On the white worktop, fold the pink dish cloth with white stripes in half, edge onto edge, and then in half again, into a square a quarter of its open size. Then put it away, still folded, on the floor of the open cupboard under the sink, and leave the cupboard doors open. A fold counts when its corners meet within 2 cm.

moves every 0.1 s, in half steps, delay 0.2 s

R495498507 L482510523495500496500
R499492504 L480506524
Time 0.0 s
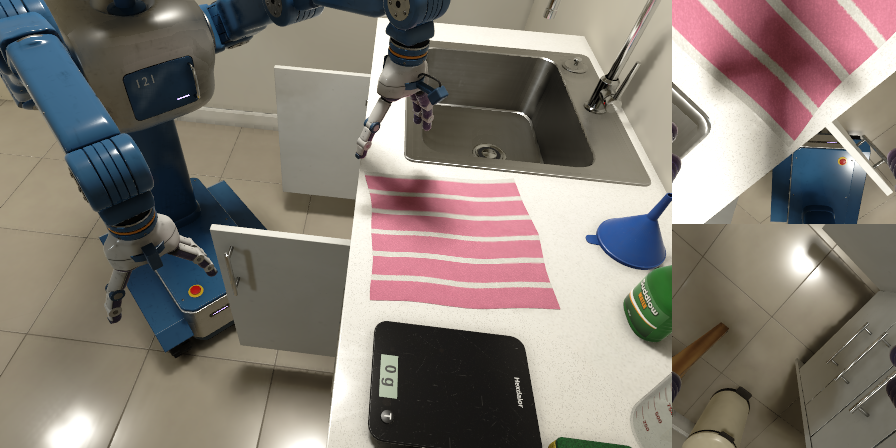C549 R442647346500600500578500562126t500425646i512574647m488574647e390579412 L533624413500600500422500438126t500575645i512426647m488426647e482588477

R495482507e523534470 L480486524e508502490
R493470506e521514474 L488472513e523524470
R497458503e522504472 L493462512e525514471
R496448505e522506472 L490452513e529524466
R495448507e522508472 L488454514e527526466
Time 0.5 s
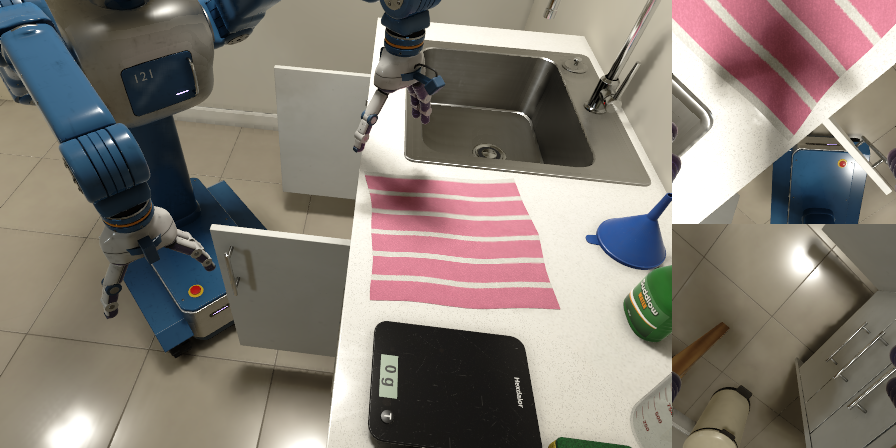C549 R442643346500600500578500562126t500425646i512574647m488574647e390576412 L531621414502600499422500438126t500575645i512426647m488426647e479578481

R495454507e522508472 L488460514e526520467
R495460507e525508471 L487468516500500500500e523514470
R496460505e525508471 L487468516e522512472
R495460507e523508470 L487468516e522512472
R495460507e525510471 L487468516500500500500e522514472
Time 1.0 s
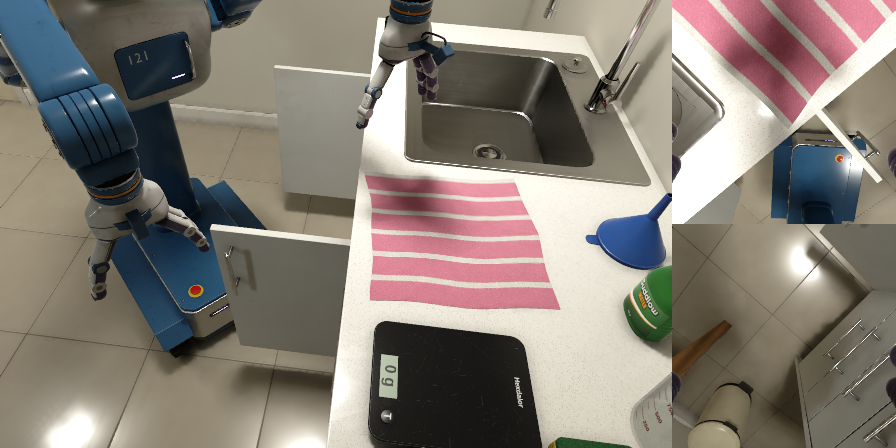C549 R442631346500600500578500562126t500425646i512574647m488574647e389565412 L532608414501600499422500438126t500575645i512426647m488426647e479569480

R495458507e525508471 L486466518e522510472
R495460507e525508471 L486468518e522512472
R495460507e523510470 L487468516500500500500e523514470
R495464507e525510469 L487472516e522512472
R496474505e525514469 L487482516e521510474
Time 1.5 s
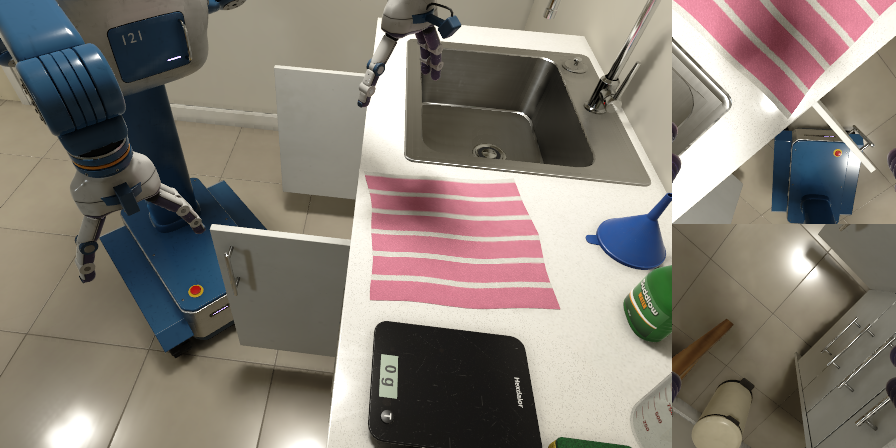C549 R442620346500600500578500562126t500425646i512574647m488574647e389554413 L531598415501600500422500438126t500575645i512426647m488426647e479557481

L487494516e522528472
Le525550469
hold
hold
R495496507
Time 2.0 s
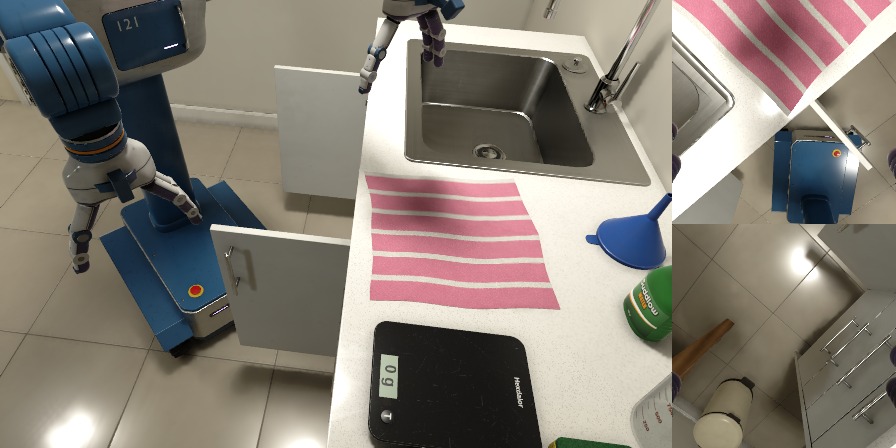C549 R442616346500600500578500562126t500425646i512574647m488574647e389547412 L531593415502600499422500438126t500575645i512426647m488426647e478549482

R497498507499500497500t500506500i500493500m500493500 L487510516501502503500t500494500i500507500m500507500
R506504511504500491500t500512500i500488500m500488500 L487516512499508504500t500488500i500512500m500512500
R520512515507500483500i500489500m500489500 L487524506494514504500t500488500i500512500m500512500
R533520515510502476500t500510499i500490499m500490499 L489530500491520505500t500490500i500511500m500511500
R542524519512504470500t500507500i500489500m500489500 L491532496486526507500t500493500i500511500m500511500
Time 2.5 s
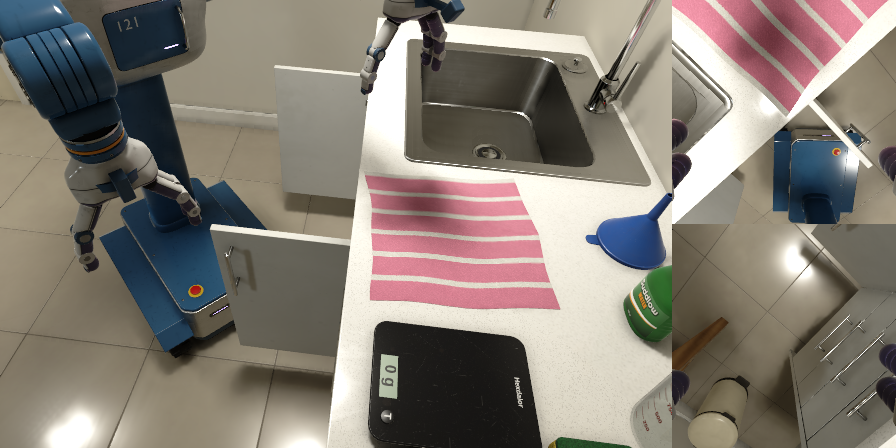C549 R444617346504600502578496562114t500433646i512565647m488565647e389547412 L531594414500600497420499441115t500567646i512435647m488435647e479549482

R548522519514506465500t500506500i500489500m500489500 L490534494484530507500t500495500i500511500m500511500
R553520519515506463500t500506500i500488500m500488500 L490532492483532506500t500495500i500511500m500511500
R553518517515508463500t500506500i500489500m500489500 L491530490481532505500t500494500i500511500m500511500
R554518515514512465500t500507500i500490500m500490500 L492530488480532503500t500492500i500511500m500511500
R556520516514514465500t500508500i500495500m500495500 L493530486478530502500t500492500i500511500m500511500
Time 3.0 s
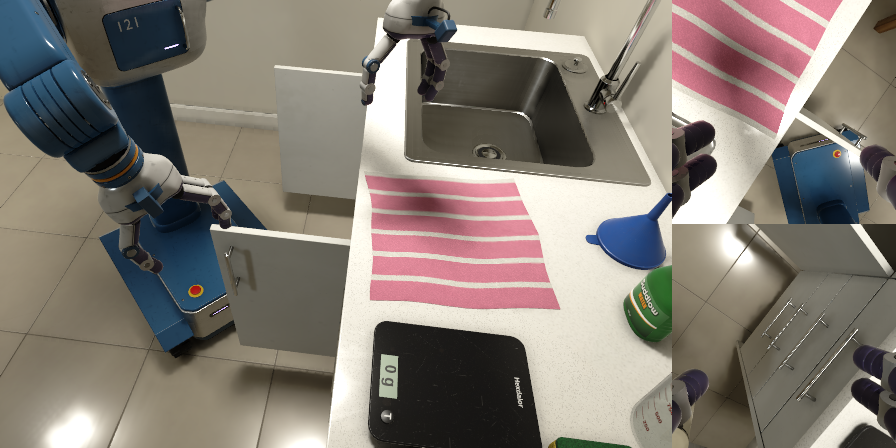C549 R458623350531594513576467557088t500444646i512549647m488549647e388549410 L531601409494599484408488464089t500557646i512451647m488451647e480548483

R557522519514516465500t500509500i500496500m500496500 L495526485477530499500t500491500i500505500m500505500
R559526519515518467500t500509500 L495524485477530499500t500491500i500505500m500505500
R562530518515520467500t500506500i500492499m500492499 L496524483475530497500t500491500i500503500m500503500
R562532518515522469500t500502500i500499500m500499500 L497524481476528495500t500492500
R563534519514526471500t500505500i500496500m500496500 L497524480475526492500t500497499i500506499m500506499
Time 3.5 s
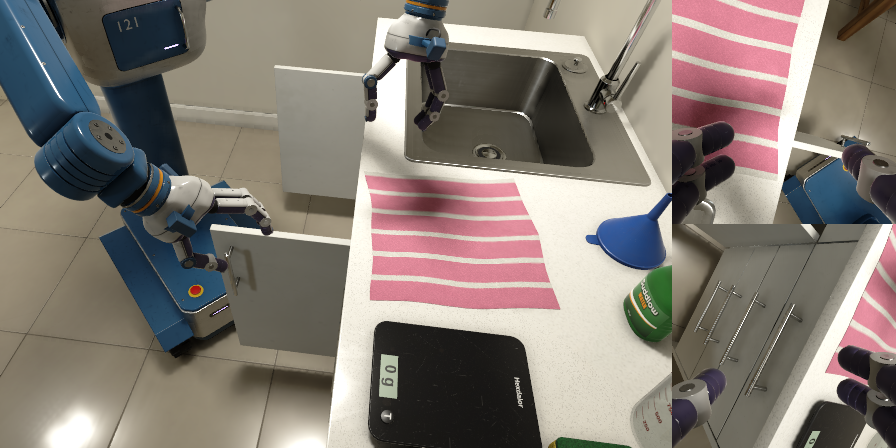C549 R474629353559579518569440540068t500456646i512541647m488541647e390553407 L531607402486594468402484494065t500544646i512462647m488462647e482549485

R565536520514528476500t500501499i500503500m500503500 L499526480473526491500t500487498i500513498m500513498
R567538521513530477500 L499528480474526490500t500494499i500504499m500504499
R568544523511532478500t500499500 L499528480475526488500t500499500i500497500m500497500
R566546524509534482500 L499530480476524484500i500493501m500493501
R560546527508534486500 L499530480475522481500
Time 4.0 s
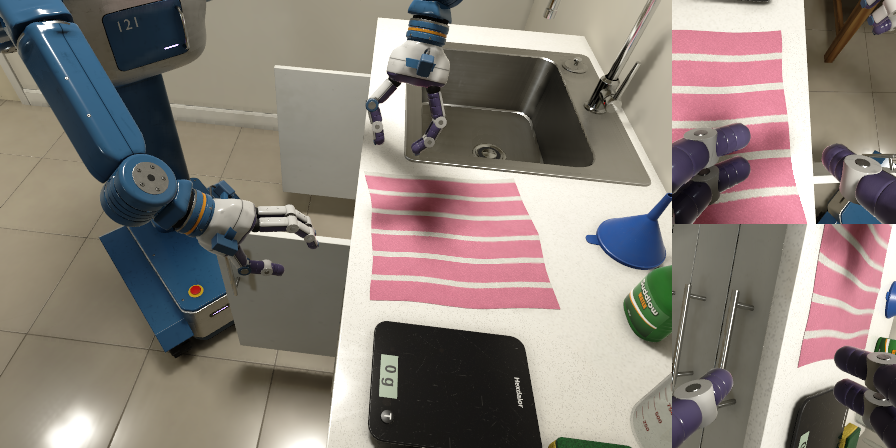C549 R492638356578562510561422516064t500459645i512540646m488540646e397560408 L532614395483586452402493521044t500532645i512471646m488471646e485550486

R553544528506532490500 L499530480476522480500
R539536526505524493500 L501528481479522478500t500501500
R525526523504516495500 L501530481479520477500
R510512517503508497500 L500532483481518473500
R500502511 L500530483483516472500
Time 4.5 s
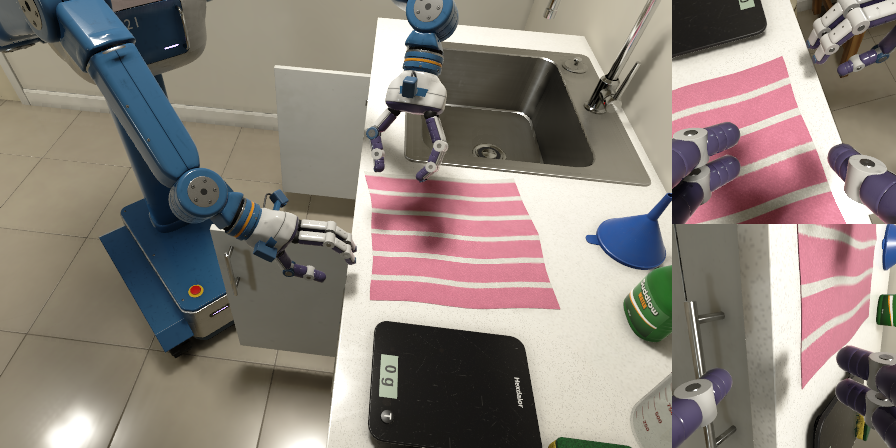C549 R507649360583555492555417496065t500458646i512541646m488541646e408568414 L533623388486578439410516540055t500537645i512465647m488465647e486552486

L500530485485516468500
R494498510500500500500 L501530487487516467500
L503528488492514467500
L502528490494514467500
L499526491494512467500
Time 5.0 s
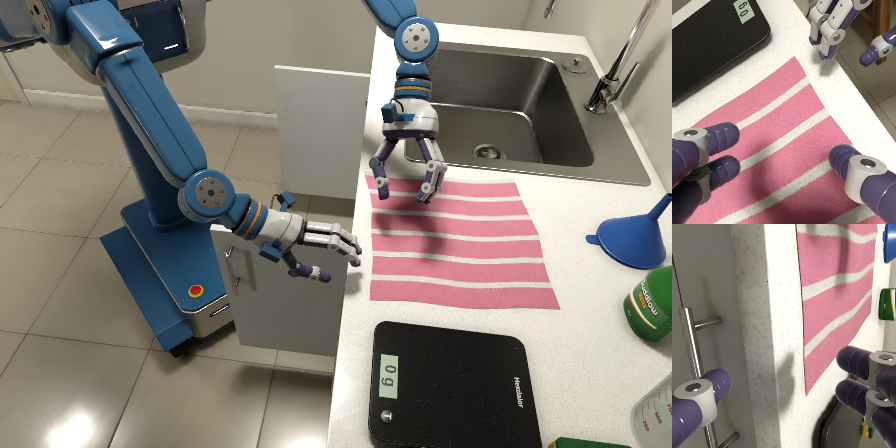C549 R508650360583555490555417493065t500458646i512541646m488541646e410569415 L535631383496572431425543549055t500537645i512465647m488465647e486554483

L498524495497510471500
L496518499499508476500
L497510501500504483500
L497504503
hold
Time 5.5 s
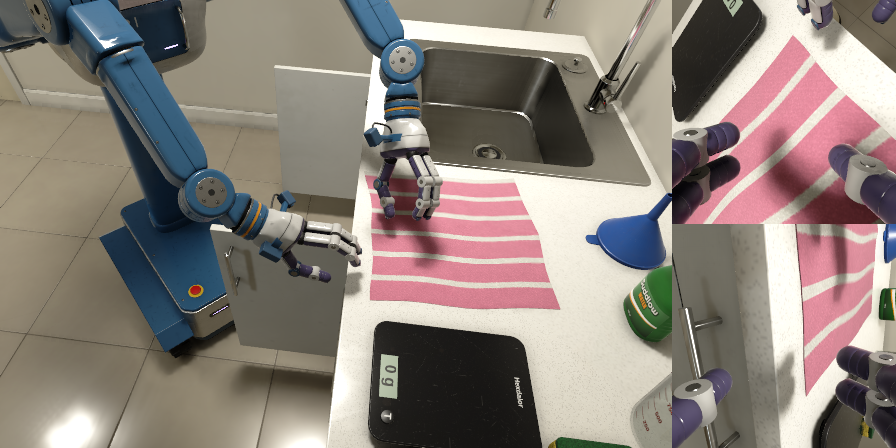C549 R508650360583555490555417493065t500458646i512541646m488541646e410569415 L536637380508570429443562554055t500537645i512465647m488465647e484556480

hold
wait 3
R494496510 L493496508
hold
hold
hold
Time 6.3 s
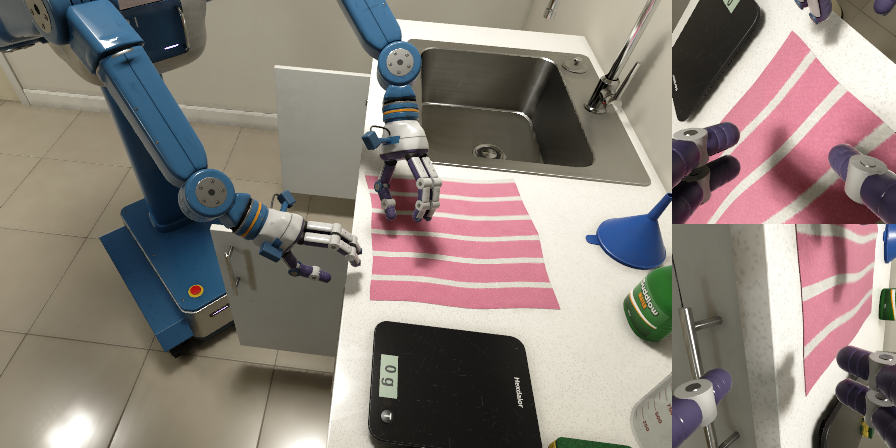C549 R508650360583555490555417493065t500458646i512541646m488541646e410569416 L536638380509570429444563554055t500537645i512465647m488465647e483555480

hold
R494498510 L494506504
L493512506
L491518505499500497500
L491522505
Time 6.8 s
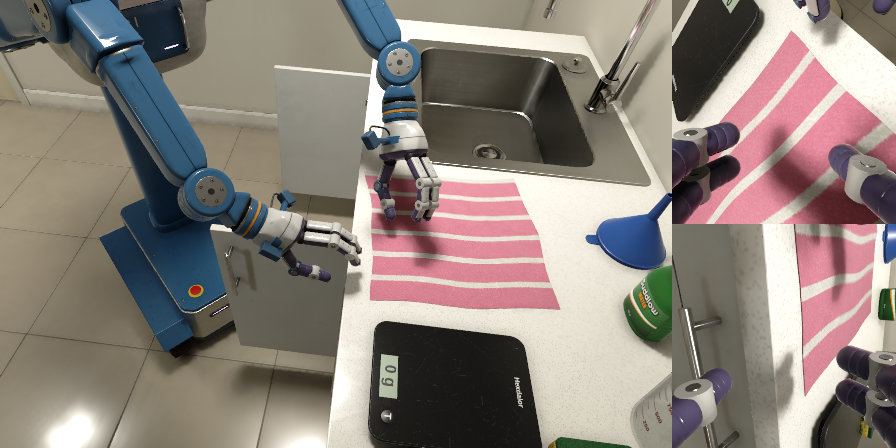C549 R508650360583555490555417493065t500458646i512541646m488541646e410569416 L536638380509570429444563554055t500537645i512465647m488465647e483556480

L491522505
L491520505
L491516505
L493512506
hold
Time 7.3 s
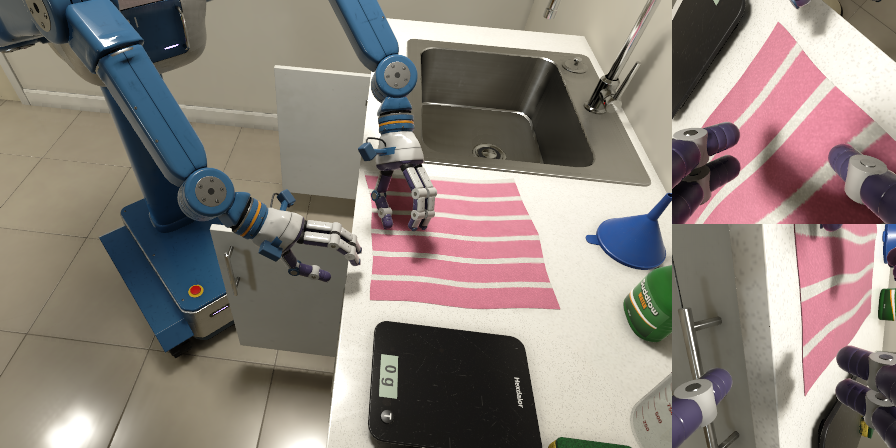C549 R508650360583555490555417493065t500458646i512541646m488541646e410569416 L536644380510570429445563554055t500537645i512465647m488465647e484558478

hold
hold
L493502506
L493506506
hold
hold
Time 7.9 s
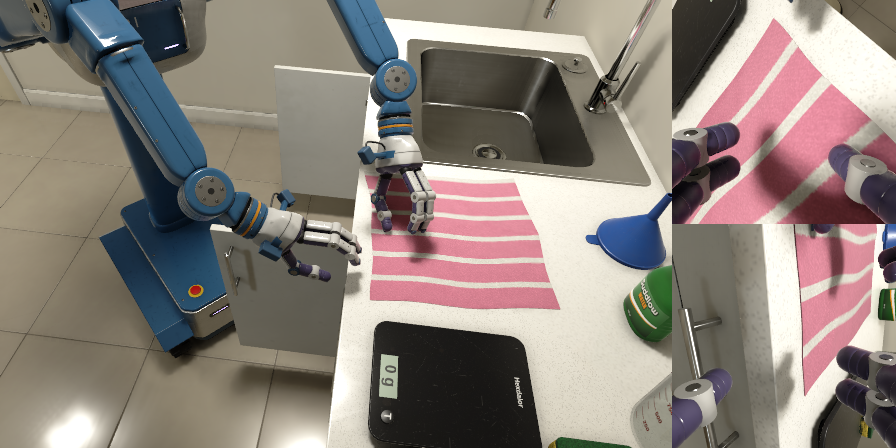C549 R508650361583555490555417493065t500458646i512541646m488541646e410569416 L536645379510570429445563554055t500536645i512465647m488465647e484559478

hold
Lt500502501
L493504506
L492504510t500503501
L488504514
L482504519t500505501
L478502523t500506501
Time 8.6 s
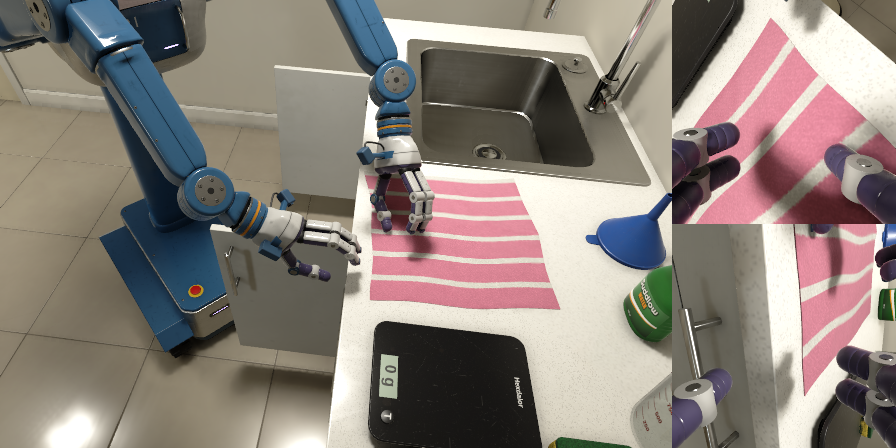C549 R508650361583555490555417493065t500458646i512541646m488541646e410569416 L535646380510570429445563554052t500534645i512465647m488465647e484559478

L474502526t500507501
L476504527t500507500
L480504522t500508500
L483504517
L487504512t500508501
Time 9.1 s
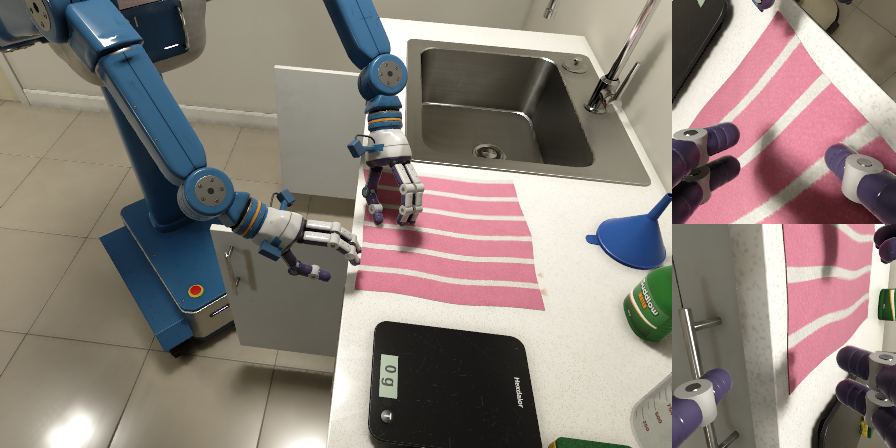C549 R508650361583555490555417493065t500458646i512541646m488541646e410569416 L531646385510569429445563554053t500535645i512465647m488465647e482555480

hold
Lt500508501
L493506508
L493502508
L488486508
L482466512t500508500
L472456536t500503500
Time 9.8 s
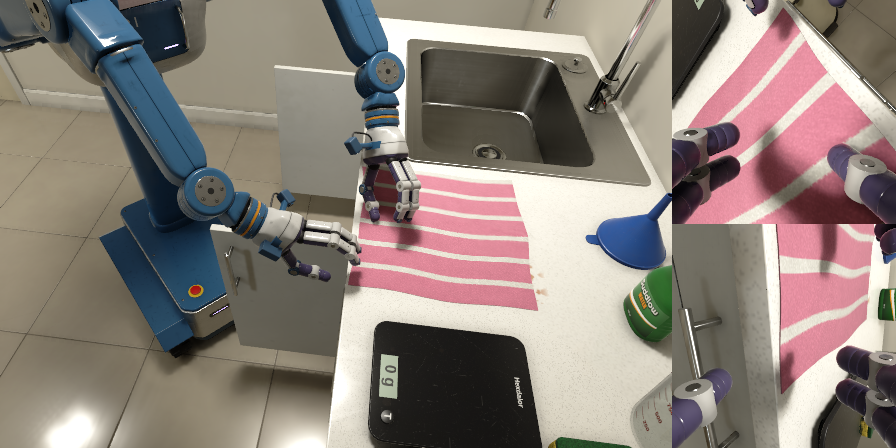C549 R508650361583555490555417493065t500458646i512541646m488541646e410569416 L530645386510570429445563554055t500537646i512465647m488465647e482553481

L461460564t500496500
L461480581t500494500
L464500585
L469516582
L473522578
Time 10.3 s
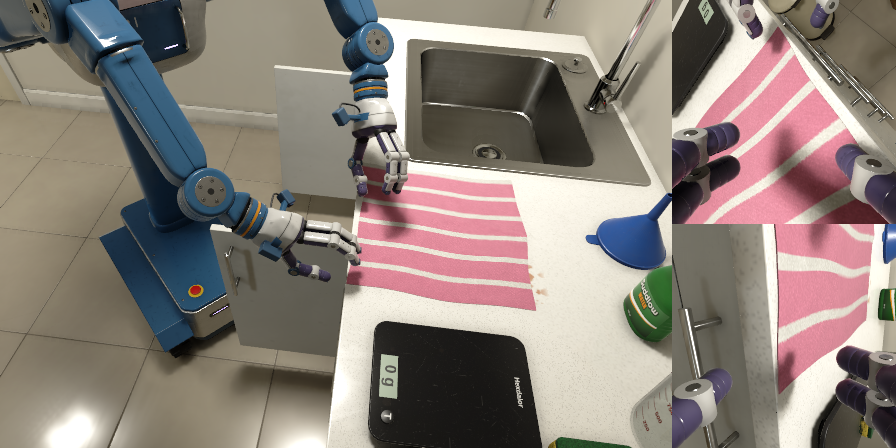C549 R508650361583555490555417493065t500458646i512541646m488541646e410569416 L524637396511569429445564554058t500540646i512465647m488465647e478542489

L476524576
L479524573
L483526569
L485526565
L487526559
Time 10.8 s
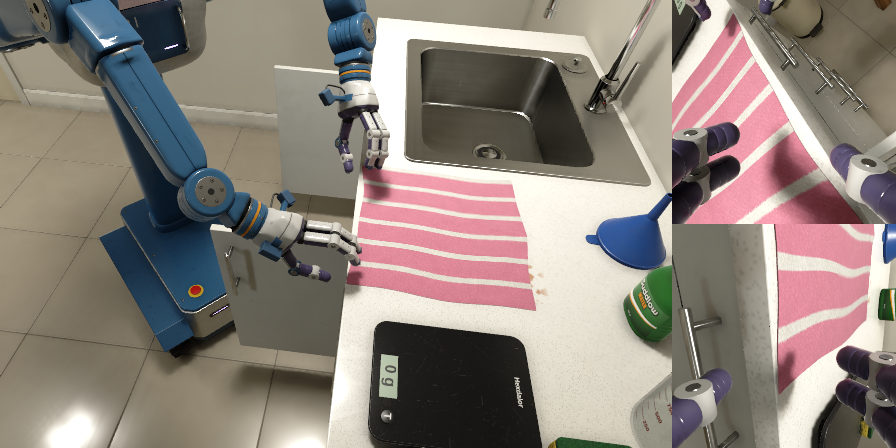C549 R508650360583555490555417493065t500458646i512541646m488541646e410569416 L519642415510569429445564554056t500538646i512465647m488465647e483537504

L490522552
L492516540
L493510529
L494506519
hold
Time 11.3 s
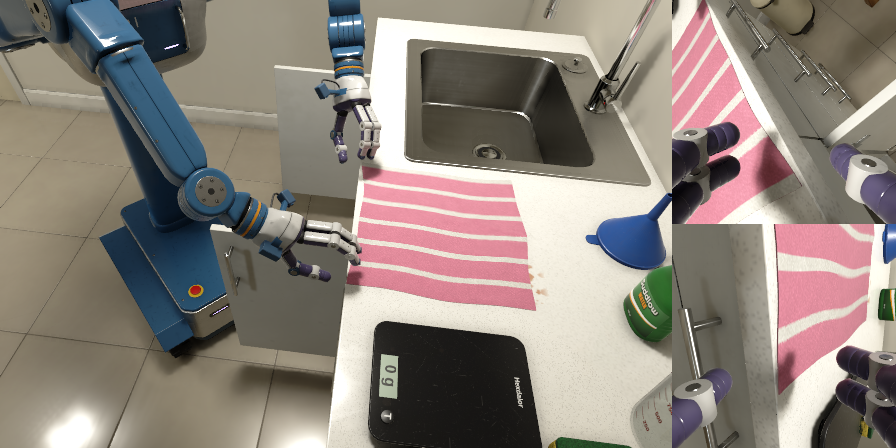C549 R508650361583555490555417493065t500458646i512541646m488541646e410569416 L517647428509569429445563554056t500538646i512465647m488465647e492540518

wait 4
L496502509
hold
hold
hold
R498508510 L501508509
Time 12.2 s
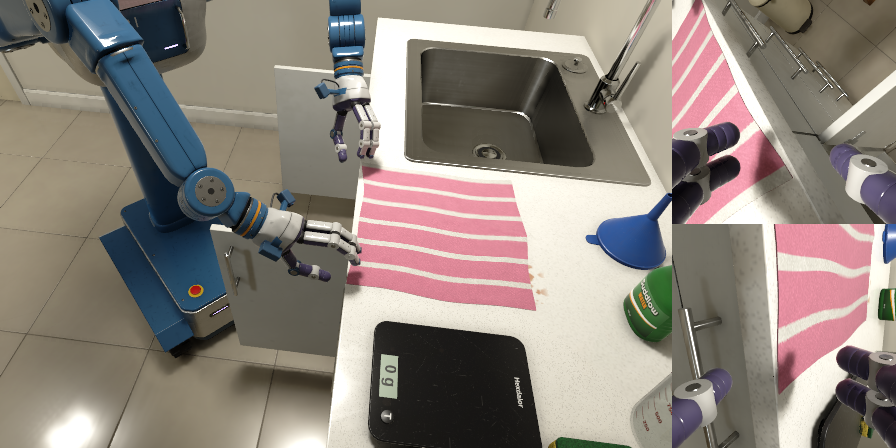C549 R508650360583555490555417493065t500458646i512541646m488541646e410569416 L517648429509570429445563554056t500538646i512465647m488465647e493541519

R504516510 L507516509
R511528511 L514524508
R514534512499500497500 L517528505
R510532513 L515526506
R506524513 L510522506
R499516513 L503516508
